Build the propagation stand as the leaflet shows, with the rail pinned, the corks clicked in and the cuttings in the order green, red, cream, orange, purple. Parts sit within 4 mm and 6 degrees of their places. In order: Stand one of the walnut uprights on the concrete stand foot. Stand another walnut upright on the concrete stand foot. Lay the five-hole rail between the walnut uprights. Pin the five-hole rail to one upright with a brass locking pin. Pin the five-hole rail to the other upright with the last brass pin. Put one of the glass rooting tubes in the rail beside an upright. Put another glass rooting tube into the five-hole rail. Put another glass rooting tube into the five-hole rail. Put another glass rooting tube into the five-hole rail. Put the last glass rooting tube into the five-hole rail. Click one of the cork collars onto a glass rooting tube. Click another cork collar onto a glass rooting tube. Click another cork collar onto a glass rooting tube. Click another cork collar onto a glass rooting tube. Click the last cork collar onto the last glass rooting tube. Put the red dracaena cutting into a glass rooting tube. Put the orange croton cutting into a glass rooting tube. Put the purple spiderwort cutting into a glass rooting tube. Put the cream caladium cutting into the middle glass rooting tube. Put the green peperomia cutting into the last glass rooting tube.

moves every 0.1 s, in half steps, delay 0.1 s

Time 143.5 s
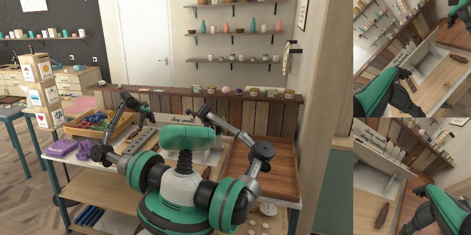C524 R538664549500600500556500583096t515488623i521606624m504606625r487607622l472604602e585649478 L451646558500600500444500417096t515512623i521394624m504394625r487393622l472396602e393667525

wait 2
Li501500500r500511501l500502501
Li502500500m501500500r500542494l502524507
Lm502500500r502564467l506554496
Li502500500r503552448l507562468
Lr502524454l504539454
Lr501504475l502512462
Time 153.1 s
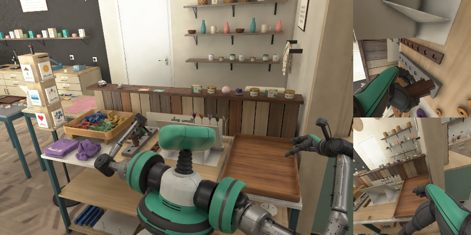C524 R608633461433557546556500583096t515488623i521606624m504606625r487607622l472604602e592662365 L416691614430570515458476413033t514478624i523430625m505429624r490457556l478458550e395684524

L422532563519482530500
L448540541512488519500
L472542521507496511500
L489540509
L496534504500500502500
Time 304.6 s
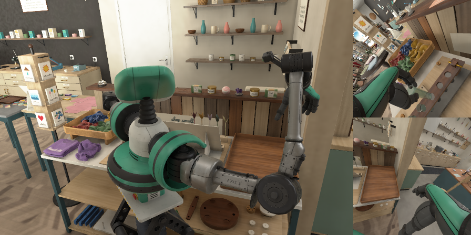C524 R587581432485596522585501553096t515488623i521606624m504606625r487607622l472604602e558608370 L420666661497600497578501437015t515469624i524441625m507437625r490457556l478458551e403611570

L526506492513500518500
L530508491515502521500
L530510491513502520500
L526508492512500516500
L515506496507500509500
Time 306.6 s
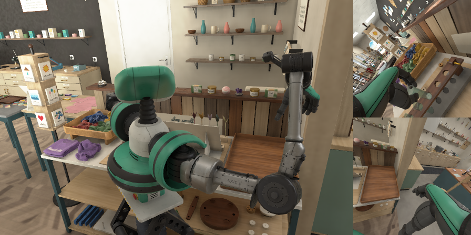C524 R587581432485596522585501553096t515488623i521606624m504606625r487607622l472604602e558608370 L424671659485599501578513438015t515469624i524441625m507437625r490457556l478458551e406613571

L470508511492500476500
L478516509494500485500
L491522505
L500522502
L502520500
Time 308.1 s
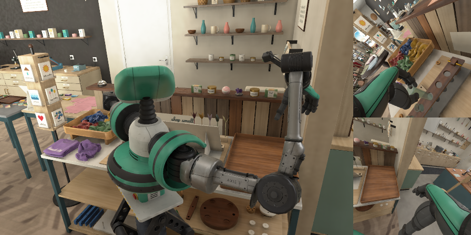C524 R587581432485597522585501553096t515488623i521606624m504606625r487607622l472604602e558608370 L420669661495600498578502438015t516469624i524441625m507437625r490457556l478458551e403611570

L521502493513502520500
L526510492514500527500
L528512490516502527500
L524510490514502525500
L518508491511500520500
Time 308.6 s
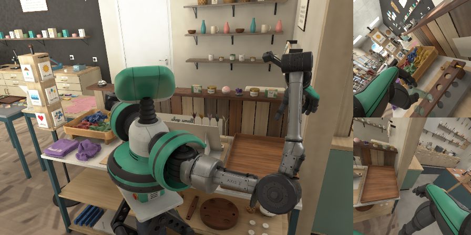C524 R587581432485597522585501553096t515488623i521606624m504606625r487607622l472604602e558608370 L426670659473595511574529439015t516469624i524441625m507437625r490457556l478458551e406613571

L511506496506500511500
hold
hold
hold
L500498500492498501500
L502498502485496504500
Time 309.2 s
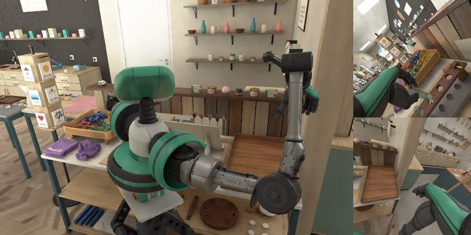C524 R587581432485596522585501553096t515488623i521606624m504606625r487607622l472604602e558608370 L427671659468594513572533439015t516469624i524441625m507437625r490457556l478458551e408614572

L506502503489496502500
L504506503
L502504500
L500500498500500498500
L498498500497500491500
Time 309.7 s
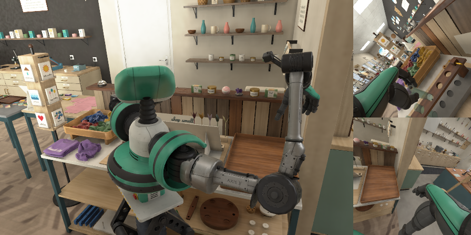C524 R587581432485596522585501553096t515488623i521606624m504606625r487607622l472604602e558608370 L428672659467594507573530439015t516469624i524441625m507437625r490457556l478458551e411616573

L491496503496500487500
L481498507493500483500
L474500510490500476500
L470502511490500474500
L469508513490500476500
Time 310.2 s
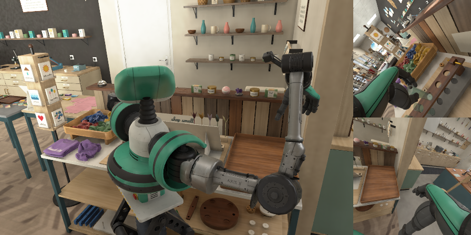C524 R587581432485596522585501553096t515488623i521606624m504606625r487607622l472604602e558608370 L424671660482598501577514438015t516469624i524441625m507437625r490457556l478458551e407613572

L480516509494500485500
L493520503
L500520500
hold
hold
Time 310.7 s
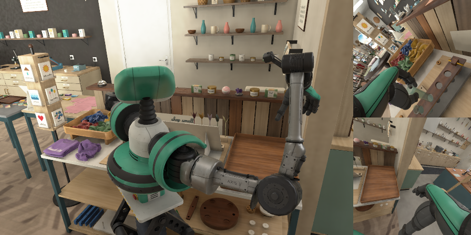C524 R587581431485596522585501553096t515488623i521606624m504606625r487607622l472604602e558608370 L421672661492600498578505438015t516469623i524441625m507437625r490457556l478458551e406612571

hold
L502510500
L502502500
L500494502
L500486500
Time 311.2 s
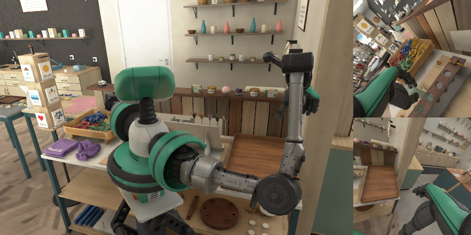C524 R587581431485596522585501553096t515488623i521606624m504606625r487607622l472604602e558608370 L421672662492600497578505437015t516469624i524441625m507437625r490457556l478458551e406612571

L504482499501500504500
L507484495503500509500
L515496492508500515500
L522506491510502524500
L524512490512502528500
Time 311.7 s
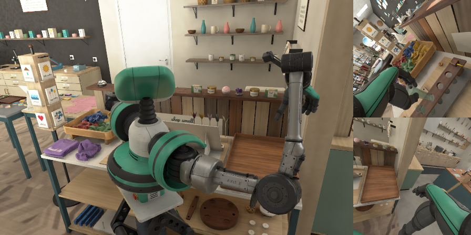C524 R587581431485596522585501553096t515488623i521606624m504606625r487607622l472604602e558608370 L423669661483598501577514438015t516469624i524441625m507437625r490457556l478458551e407613572

L524512492511500530500
L523508494512500526500
L519508495509500522500
L509504495504500513500
hold
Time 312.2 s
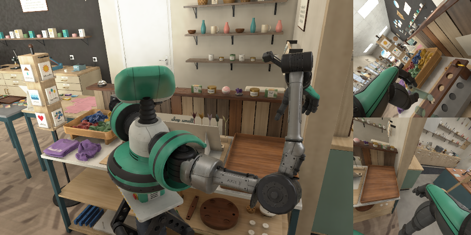C524 R587581432485596522585501553096t515488623i521606624m504606625r487607622l472604602e558608370 L428671659460591510570537439015t516469624i524441625m507437625r490457556l478458551e412617574

hold
hold
L494500499501500492500
L488502496502500488500
L490504496499500492500
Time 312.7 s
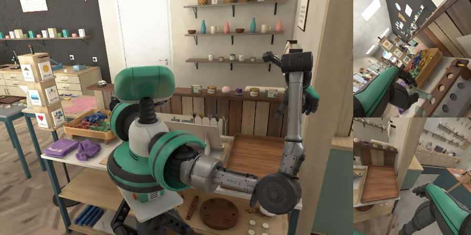C524 R587581432485596522585501553096t515488623i521606624m504606625r487607622l472604602e558608370 L427671659462592511571537440015t516469624i524441625m507437625r490457556l478458551e411617574

L496508497499500496500
L502506498
L502502498499500496500
L498500500497500491500
L491498503496500487500
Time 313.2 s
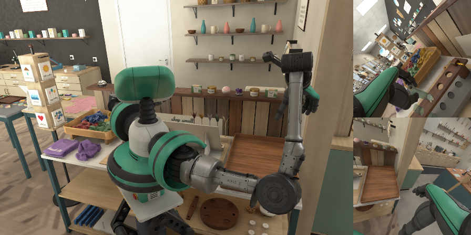C524 R587581432485596522585501553096t515488623i521606624m504606625r487607622l472604602e558608370 L427673658467594510573533440015t516469624i524441625m507437625r490457556l478458551e409615573

L481496507493500481500
L472498510490500476500
L468502511490500476500
L472506512492500476500
L480510509494500485500
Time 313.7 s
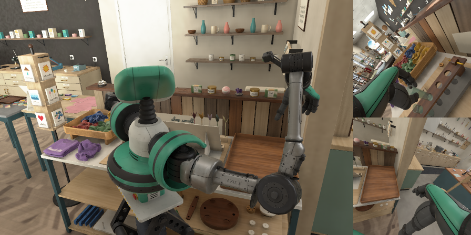C524 R587581432485596522585501553096t515488623i521606624m504606625r487607622l472604602e558608370 L421674660486599503577513438015t516469624i524441625m507437625r490457556l478458551e404612570

L493512505
L500510500
hold
hold
L498498500
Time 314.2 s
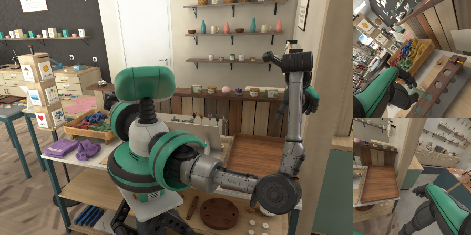C524 R587581432485596522585501553096t515488623i521606624m504606625r487607622l472604602e558608370 L420676661491600501578508438015t516469624i524441625m507437625r490457556l478458551e404612570

hold
hold
L502522500500500502500
L506544501
L506550501500500502500
L504548501
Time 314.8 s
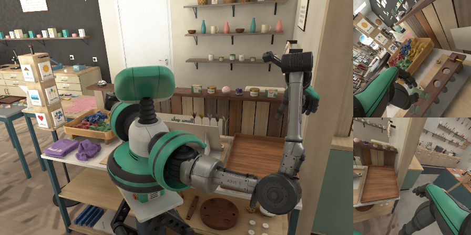C524 R587581432485596522585501553096t515488623i521606624m504606625r487607622l472604602e558608370 L420682661490599501578508438015t516469624i524441625m507437625r490457556l478458551e407614572

L502548500
L500544500t499481494i498507497m499514493
L500526500
L500508500
hold
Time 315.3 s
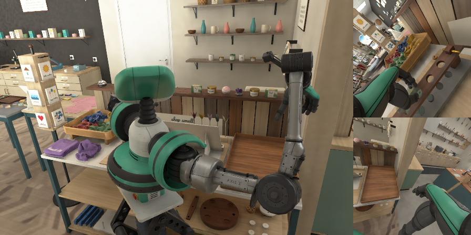C524 R587581432485596522585501553096t515488623i521606624m504606625r487607622l472604602e558608370 L421692661489599500578509438015t515470624i523442625m507437624r490457556l478458551e409617573

Lt501479494i499505499m498512495
L500498500500500502500
L498498500
L498500500500500502500
L498502500i499507497
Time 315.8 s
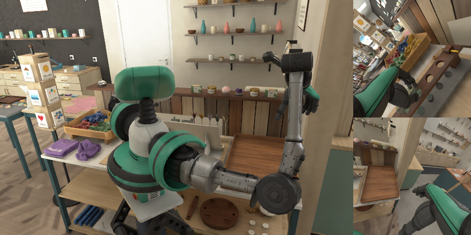C524 R587581432485596522585501553096t515488623i521606624m504606625r487607622l472604602e558608370 L420692661488599500578509438015t515469624i523441625m505437624r490457556l478458551e410617573

L498506498
L498508498
L500510500
L500498500
L500498500
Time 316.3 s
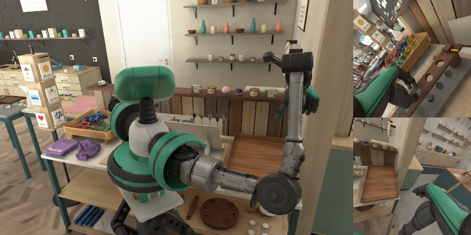C524 R587581431485596522585501553096t515488623i521606624m504606625r487607622l472604602e558608370 L420693661488599501578510438015t515469624i524442625m505437624r490457556l478458551e410618573

hold
hold
hold
hold
L500498500498500500500
L498494502492500497500
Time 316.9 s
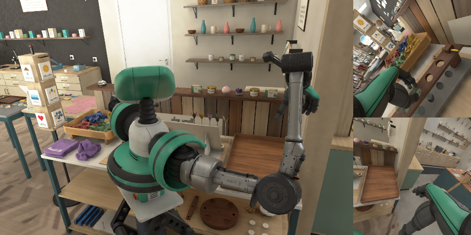C524 R587581432485596522585501553096t515488623i521606624m504606625r487607622l472604602e558608370 L420693661488599500577510438015t515469624i524442625m505437624r490457556l478458551e410618573

L497494504489500494500
L498496502
hold
L500504500
L500508500
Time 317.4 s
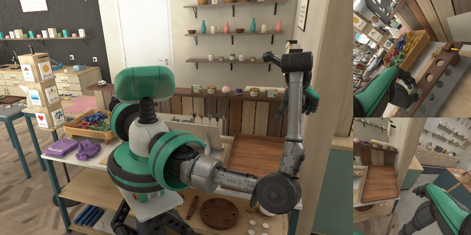C524 R587581432485596522585501553096t515488623i521606624m504606625r487607622l472604602e558608370 L420692662491599495578504437015t515469624i524442625m505437624r490457556l478458551e411618573

L500512500
L500512500
L500498500
L498498500
hold
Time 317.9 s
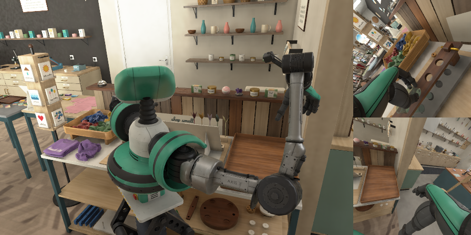C524 R587581431485596522585501553096t515488623i521606624m504606625r487607622l472604602e558608370 L420693661491599495578504437015t515469624i524442625m505437624r490457556l478458551e411618573

Lt500479492m501512495
hold
hold
L500498500
L502494500500500502500
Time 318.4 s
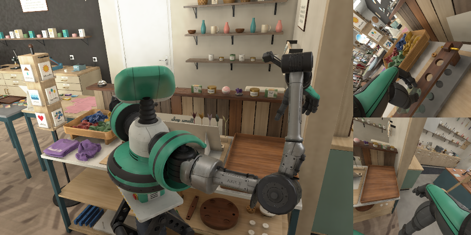C524 R587581432485596522585501553096t515488623i521606624m504606625r487607622l472604602e558608370 L420693661491599495578504437015t515469624i524442625m507437624r490457556l478458551e411618573

L504492499499500504500
L504494499
L502498500
L500504500
L500508500
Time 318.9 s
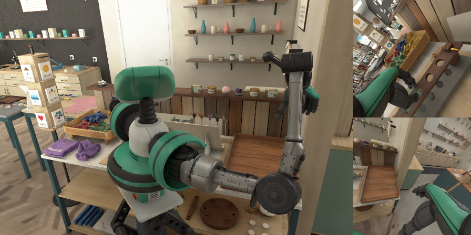C524 R587581432485596522585501553096t515488623i521606624m504606625r487607622l472604602e558608370 L421692661489599495578505437015t515469624i524442625m507437624r490457556l478458551e412619574

L500510500
L500510500
L498510500
L498508500
hold
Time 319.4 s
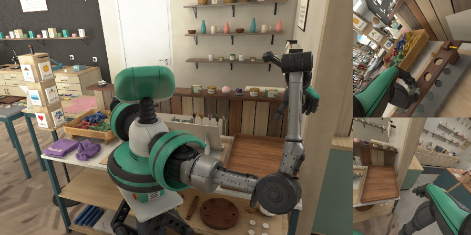C524 R587581432485596522585501553096t515488623i521606624m504606625r487607622l472604602e558608370 L421695662489599495578505437015t515469624i524442625m507437624r490457556l478458551e412620574

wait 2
Lt501483495i499505499m499510496
Lt500494499i500502500m500504499
Lt500501500i500499500m500499500
Lt500501500
Lt500501500i500498500m500498500
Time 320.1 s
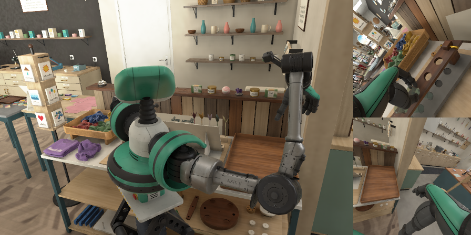C524 R587581431485596522585501553096t515488623i521606624m504606625r487607622l472604602e558608370 L420695661489599495578505437018t515471624i524441625m507435625r490457556l478458551e412620574

Lt500502500i500497500m500498500
Lt500505500i500493500m500495500r500501501l500500501
Lt500509500i500488500m500490500r500502504l500501503
Li500489500m500493500r500501503l501503504
Lr500502506l500501504
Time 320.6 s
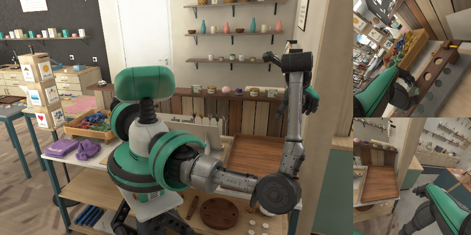C524 R587581432485596522585501553096t515488623i521606624m504606625r487607622l472604602e558608370 L420696661489599495578505437033t515477624i524431625m507427625r490458558l478459552e412620574

Lr500501504l500501502
Lr500500504l500500502
Lr500500503
Ll501500502
Lr500500502
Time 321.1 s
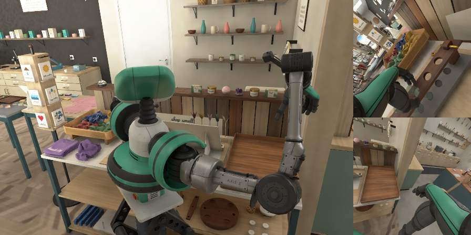C524 R587581432485596522585501553096t515488623i521606624m504606625r487607622l472604602e558608370 L420695661489599495578505437040t515481624i524427625m507426625r490459565l479461557e412620574

Lr500500502l500500502
Ll500500502
L500496500
L504476501
L510452502
L529444497498502500500
L555450489496506499500
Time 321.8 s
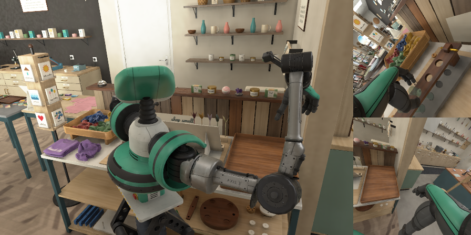C524 R587581432485597522585501553096t515488623i521606624m504606625r487607622l472604602e558608370 L421690662489599495578505437040t515481624i524427625m507426625r490459566l478461559e411618574

L582470481494510499500
L601492476494512499500
L607508477494512499500
L607514479494512499500
L607514479494514499500
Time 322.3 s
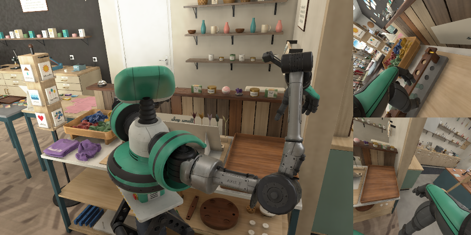C524 R587581432485597522585501553096t515488623i521606624m504606625r487607622l472604602e558608370 L447684656489599491571501430040t515481624i524427625m507426625r490459566l478461559e420621576

L609514479496516497500
L607512477496516497500
L607508475497516495500
L607506475499518496500e552510502
L605504475501518496500e554506503
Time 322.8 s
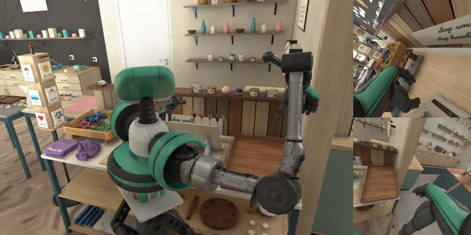C524 R587581432485597522585501553096t515488623i521606624m504606625r487607622l472604602e558608370 L477688650490599489560497420040t515481624i524427625m507426625r490459566l478461559e435627578

L607502477501520494500
L611504477503522494500
L613502476503522492500
L612498474505522493500
L608496471508522491500
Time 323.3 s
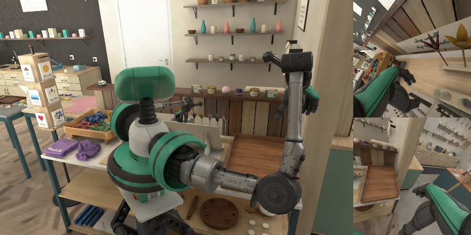C524 R587581432485597522585501553096t515488623i521606624m504606625r487607622l472604602e559608370 L504689645492599492544496410040t515481624i524427625m507426625r490459566l478461559e448629578

L602500468508524491500
L577512474508520491500
L550524482508516491500
L522522491505510495500
hold
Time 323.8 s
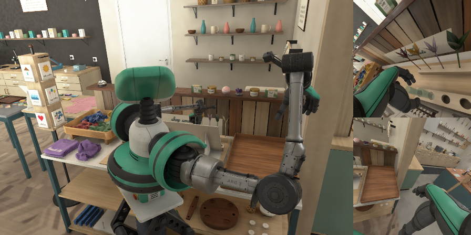C524 R587581432485596522585501553096t515488623i521606624m504606625r487607622l472604602e559608370 L528691639499600500526500403040t515481624i524427625m507426625r490459566l478461559e459632575

hold
hold
L498514502
L494528501500500498500
L494528501
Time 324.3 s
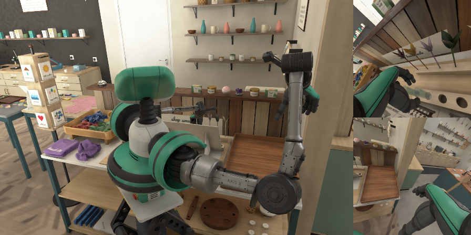C524 R587581432485596522585501553096t515488623i521606624m504606625r487607622l472604602e558608370 L528693638500600500524500403040t515481624i524427625m507426625r490459566l478461559e459633574

L494524501
L496522499
L498520500
L498512500e504496501
hold
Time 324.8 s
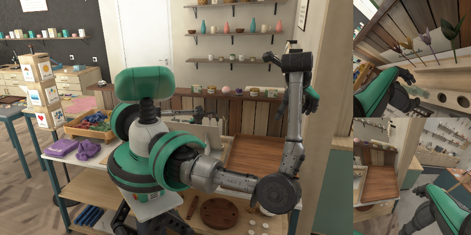C524 R587581432485596522585501553096t515488623i521606624m504606625r487607622l472604602e558608370 L527701638500600500524500403040t515481624i524427625m507426625r490459566l478461559e459635574

hold
hold
L502498500t500497500i500502500m500502500
L504498501t500495500i500504500m500504500
Lt500495500
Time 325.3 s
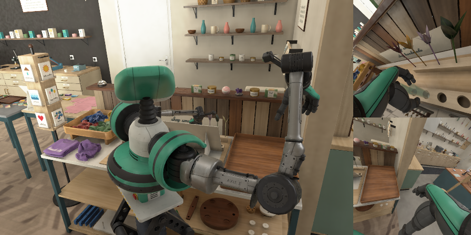C524 R587581432485596522585501553096t515488623i521606624m504606625r487607622l472604602e558608370 L528701639500600500524500403036t515478624i524429625m507427625r490459566l478461559e459635574

Lt500495500i500504500m500504500
Lt500496500i500504500m500504500
Lt500496500m500504500
Lt500496500i500504500m500504500
Lt500496500i500504500m500504500
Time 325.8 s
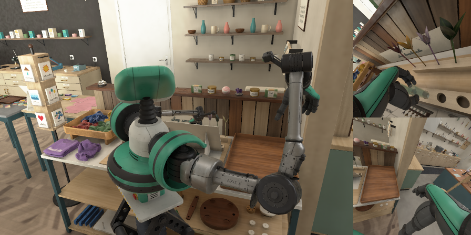C524 R587581432485596522585501553096t515488623i521606624m504606625r487607622l472604602e558608370 L528700639500600500524500403023t515472624i524434625m507434625r490459566l478461559e459635574

Lt500496500m500504500
Lt500501500i500499500m500504500
Lm500504500
Lt501494498i499502499m499501499r500500499
Lt501485496i499506499m499503498r500500497l501500498
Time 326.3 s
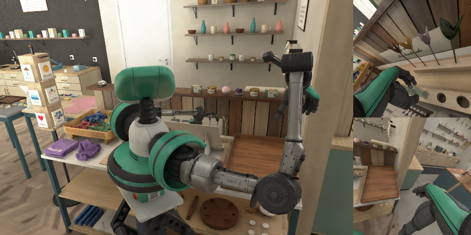C524 R587581432485596522585501553096t515488623i521606624m504606625r487607622l472604602e558608370 L528700639500600500524500403021t515472625i524435625m507438625r490459566l478461559e459635574

Lt501487497m500502499
Lm500504498r500500497l501499497
Lt501488497i499507498m500506498r500500497
Lt501486496i499508498r500500497l500500498
Lr500500497l500500498
Lt502485496i498509498m500507498r500500497l500500498
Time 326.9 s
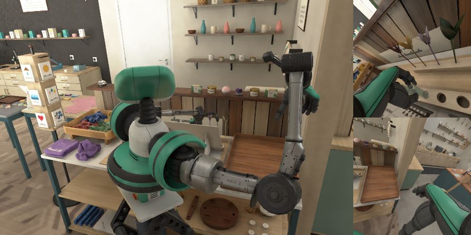C524 R587581432485596522585501553096t515488623i521606624m504606625r487607622l472604602e558608370 L528700639500600500524500403017t515469624i524436625m506437625r490459561l479460555e459635574

L500496498t502484495m500507497l500499498
L498476498i498509497r500499497l500499498
L498454498l500499498
L498444500t502483495l500499498
L498440500i499509497m499507497r499499498
